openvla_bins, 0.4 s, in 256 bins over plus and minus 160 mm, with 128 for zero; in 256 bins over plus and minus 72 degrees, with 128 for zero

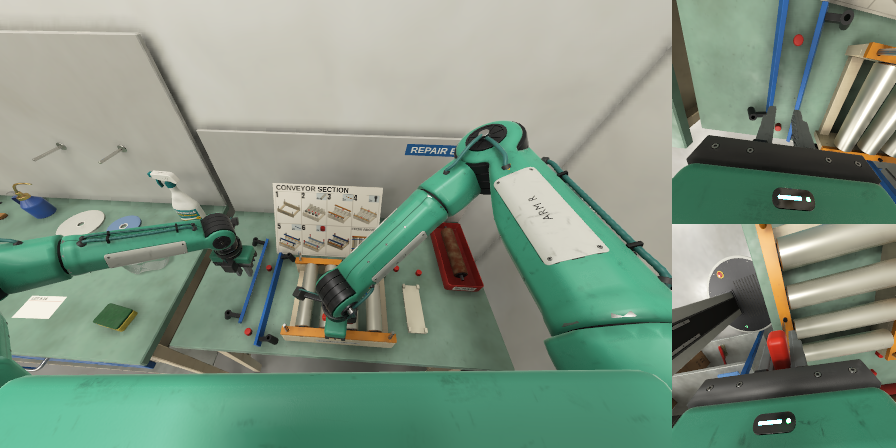R 4 271 603, 0 65 76, 11 -75 65, 15. L -291 153 715, 1 65 76, 100 5 -5, 24. Base. Camera 1674, 0 -65 -76

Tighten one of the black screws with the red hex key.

130 135 138 129 127 127 0 128 128 128 128 128 128 55 128 128 128
